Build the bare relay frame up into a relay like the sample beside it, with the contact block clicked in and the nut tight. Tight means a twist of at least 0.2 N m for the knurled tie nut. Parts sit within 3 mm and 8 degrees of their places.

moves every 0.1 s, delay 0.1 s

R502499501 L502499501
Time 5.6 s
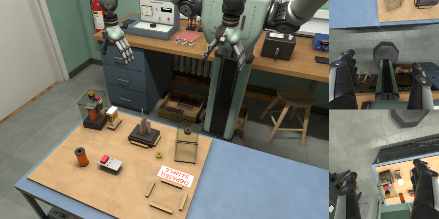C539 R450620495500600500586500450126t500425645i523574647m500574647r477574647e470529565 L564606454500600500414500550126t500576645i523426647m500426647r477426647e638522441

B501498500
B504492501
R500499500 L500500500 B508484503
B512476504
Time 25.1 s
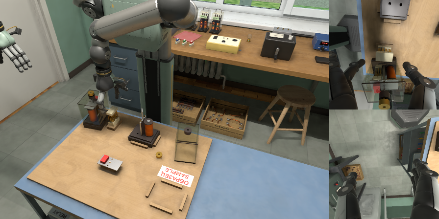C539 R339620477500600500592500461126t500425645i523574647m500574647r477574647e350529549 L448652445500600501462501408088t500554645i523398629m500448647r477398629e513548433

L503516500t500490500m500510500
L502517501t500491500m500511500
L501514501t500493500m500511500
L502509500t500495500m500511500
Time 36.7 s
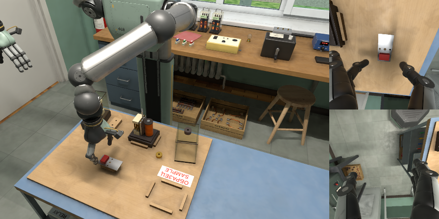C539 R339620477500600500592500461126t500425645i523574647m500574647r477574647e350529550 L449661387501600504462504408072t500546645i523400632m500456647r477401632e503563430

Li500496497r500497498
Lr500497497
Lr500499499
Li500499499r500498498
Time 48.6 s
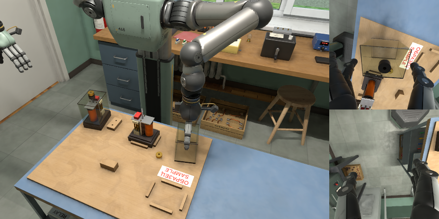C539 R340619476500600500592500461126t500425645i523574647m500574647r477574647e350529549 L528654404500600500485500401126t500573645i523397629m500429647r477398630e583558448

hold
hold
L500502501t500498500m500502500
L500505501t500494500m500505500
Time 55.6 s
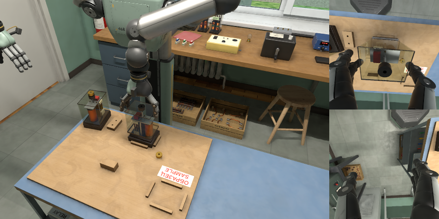C539 R339620477500600500592500461126t500425645i523574647m500574647r477574647e350529549 L483645425500600500592500461102t500562646i523423645m500443647r477423645e551544436

L501510501
L501507501
L501507501
L501506501
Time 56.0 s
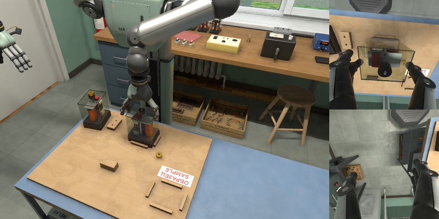C539 R339620477500600500592500461126t500425645i523574647m500574647r477574647e350529549 L483649425499600500592500461102t500562646i523423645m500443647r477423645e550546435

L501503501
hold
hold
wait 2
Lt500488502m500520501
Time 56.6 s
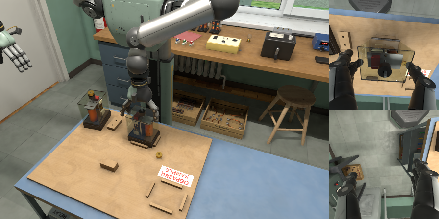C539 R339620477500600500592500461126t500425645i523574647m500574647r477574647e350529549 L483650425500600500592500462102t500562646i523423645m500443647r477423645e550546435

Lt500499500m500500501
L501501500500500500500t500501500m500499500
L501499500
L501491501m500501500
L501480501t500501500i500498499m500499500r500498499
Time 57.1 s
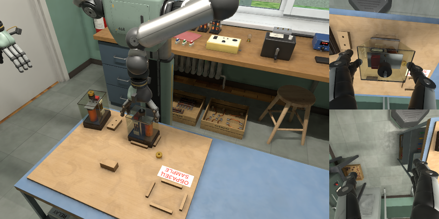C539 R339620476500600500592500461126t500425645i523574647m500574647r477574647e350529549 L483649425500600500592500462106t500564645i523423645m500440647r477423645e550546435

L503467500500496500500t500505500i500497499m500495500r500497499e506484510
L505462498500491500500t500510500i500487493m500488500r500488494e507482512
L509470491500481500500t500508500i500486492m500490500r500486492e508489509
L512485484500471500500t500504500i500486492m500495500r500486492e508499503
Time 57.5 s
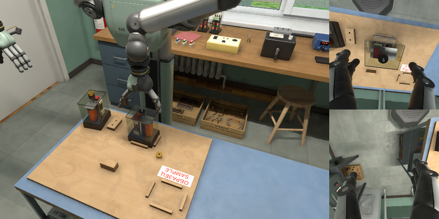C539 R339619477500600500592500461126t500425645i523574647m500574647r477574647e350529549 L485635423499600499597500476126t500573645i523412640m500429647r477413640e554539440

L513501481500467500500i500487491r500489492e506507498
L513512480500466500500t500499500i500490492r500491493e504512495
L514521481500467500500r500493494e503516493
L514525483500468500500i500497497e503518492
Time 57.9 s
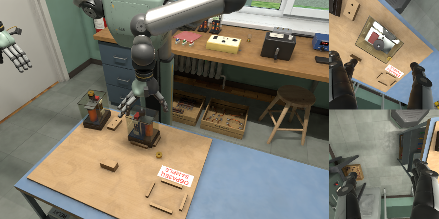C539 R339620476500600500592500461126t500425645i523574647m500574647r477574647e350529549 L490640414500600500596500527126t500573645i523401632m500429647r477400631e557544438

L514528483500467500500i500496496e502520492
L514531481500466500500i500497497e501521492
L513533482500468500500e501522492
L513536483499468500500e500522492
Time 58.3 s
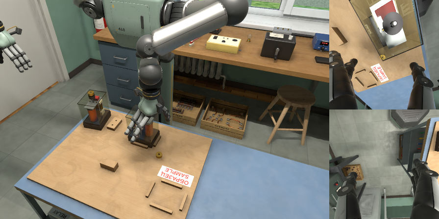C539 R340619477500600500592500461126t500425645i523574647m500574647r477574647e350529549 L496653406500600501571499570126t500572645i523401633m500429647r477398629e558553435

L512534485499472500500i500497498
L509528488499479501500
L507522492499485501500i500496496e500520495
L504515495500490500500e501518496
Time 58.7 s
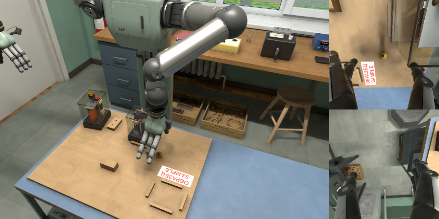C539 R340619476500600500592500461126t500425645i523574647m500574647r477574647e350529549 L500666400500600500543500590126t500572645i523399631m500429647r477398629e559562433

L502510498500494500500e500513497
L500505500e498507498
hold
hold
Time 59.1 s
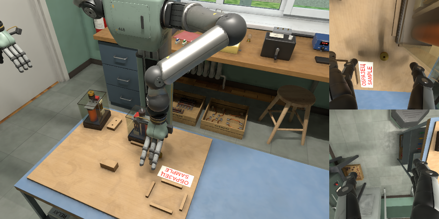C539 R340620476500600500592500461126t500425645i523574647m500574647r477574647e350529549 L500669399500600500538500592126t500572645i523397629m500429647r477398629e559566432

L501499501
hold
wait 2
L500501501t500497500m500503500
L500503501t500493500m500506500
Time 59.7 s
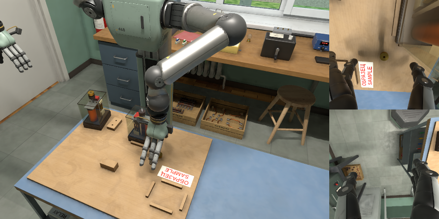C539 R340619476500600500592500461126t500425645i523574647m500574647r477574647e350529549 L500670399500600500539500592124t500571645i523397629m500430647r477398629e559566432

L500505501t500491500m500509500
L501507501t500490499m500510499
L501508501t500492499m500510499
L500508501t500493500m500510500
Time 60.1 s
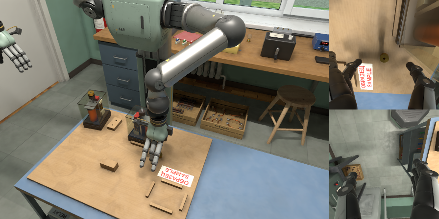C539 R340620476500600500592500461126t500425645i523574647m500574647r477574647e350529549 L500673399500600500539500592100t500560645i523397629m500442647r477398629e558567431

L500508501t500494500m500510500
L500508501t500494500m500511500
L500509501t500493500m500511500
L500508501t500492500m500511500
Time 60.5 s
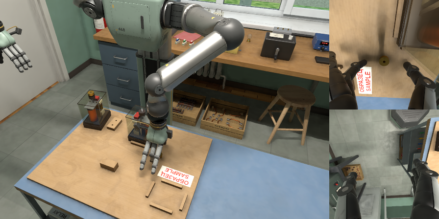C539 R340620476500600500592500461126t500425645i523574647m500574647r477574647e350529549 L500677399500600500539500592081t500554645i523397629m500455647r477398629e557570431

L501506501t500491500m500511500
L501504501t500491500m500512500
L501503501t500491500m500512500
L501501501t500492500m500512500
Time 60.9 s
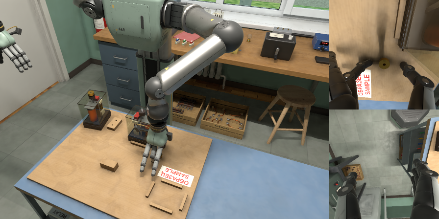C539 R340620476500600500592500461126t500425645i523574647m500574647r477574647e350529549 L500679399500600500539500592058t500545645i523397629m500469647r477398629e557571430

Lt500492500m500512500
Lt500490500m500511500
Lt500489500m500505500
Lt500488500m500504500
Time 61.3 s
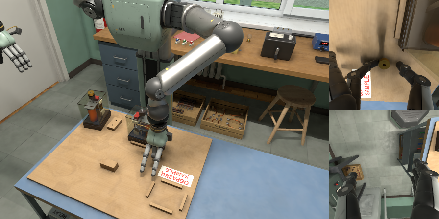C539 R340620476500600500592500461126t500425645i523574647m500574647r477574647e350529549 L500679399500600500539500592036t500534645i523397629m500480647r477398629e557571430

Lt500488500m500502500
hold
Lt500496498i500502502m500508497r500501501
Lt500493497i500505504m500514495r500506505
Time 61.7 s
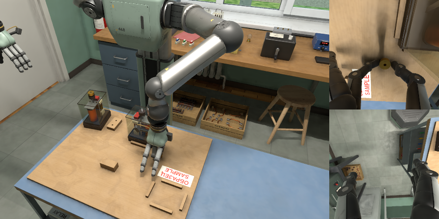C539 R340620477500600500592500461126t500425645i523574647m500574647r477574647e350529549 L500679399500600500539500592024t500524645i523397629m500483647r477398629e557571430

Lt500491497i500506505m500518494
Lt500490497i500506505r500506505
Li500506505r500506505
Li500507505r500507505
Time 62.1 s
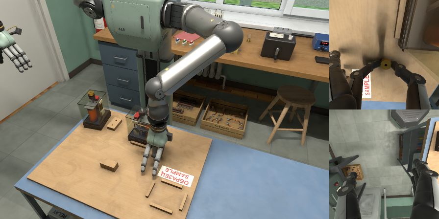C539 R340620476500600500592500461126t500425645i523574647m500574647r477574647e350529549 L500679399500600500539500592021t500524645i523404635m500486646r477405635e557571430

Lt500491497i500507504r500507505
Li500507504m500513495r500507504
L501498501t500492498i500507504r500506504
L501493501i500507504r500505503
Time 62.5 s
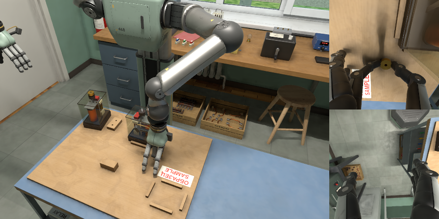C539 R340620476500600500592500461126t500425645i523574647m500574647r477574647e350529549 L500679399500600500539500592021t500524644i523413640m500486646r477413641e557571430

L501486501i500506503m500512495r500505503
L501477501i500506503r500502501e500487502
L500468501
L500457501i500504502r500501500
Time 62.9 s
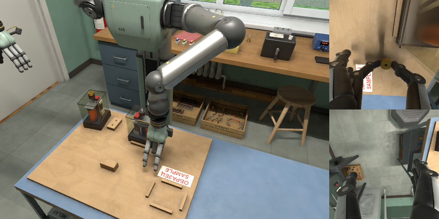C539 R340619476500600500592500461126t500425645i523574647m500574647r477574647e350529549 L500670399500600500539500592021t500524645i523420644m500486646r477417643e559566432

L500450501m500512496
L497446504r500502501e501474507
L494448509500501499500r500503501e498472507
L487451519500503499500e493467508
